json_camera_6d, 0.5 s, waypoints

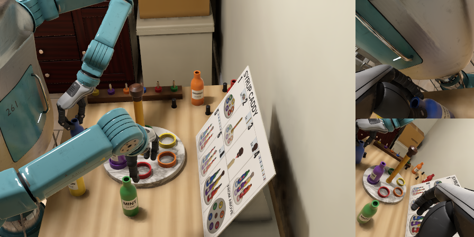R -80 107 1095, 4 77 64, 33 -61 72, 59, tips 15 10 124, 21 84 125, 4 84 125. L -303 11 1420, 4 77 64, 78 -42 46, 13, tips 15 -32 124, 24 -59 125, 6 -61 125. Base. Camera 1026, -4 -77 -64
{"right": {"position": [-0.080, 0.107, 1.095], "rotation": [-0.942, -0.189, 0.278, 0.334, -0.613, 0.716], "gripper": 0.059, "thumb": [0.015, 0.010, 0.124], "index": [0.021, 0.084, 0.125], "middle": [0.004, 0.084, 0.125]}, "left": {"position": [-0.303, 0.011, 1.420], "rotation": [-0.627, -0.482, 0.612, 0.778, -0.423, 0.464], "gripper": 0.013, "thumb": [0.015, -0.032, 0.124], "index": [0.024, -0.059, 0.125], "middle": [0.006, -0.061, 0.125]}, "base": [0.000, 0.000, 0.000]}

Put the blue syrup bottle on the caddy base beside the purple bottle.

{"right": {"position": [-0.080, 0.107, 1.095], "rotation": [-0.942, -0.189, 0.278, 0.334, -0.613, 0.716], "gripper": 0.059, "thumb": [0.015, 0.010, 0.124], "index": [0.021, 0.084, 0.125], "middle": [0.004, 0.084, 0.125]}, "left": {"position": [-0.297, -0.024, 1.391], "rotation": [-0.627, -0.482, 0.612, 0.778, -0.424, 0.463], "gripper": 0.000, "thumb": [0.017, -0.051, 0.118], "index": [0.022, -0.049, 0.122], "middle": [0.005, -0.052, 0.121]}, "base": [0.000, 0.000, 0.000]}
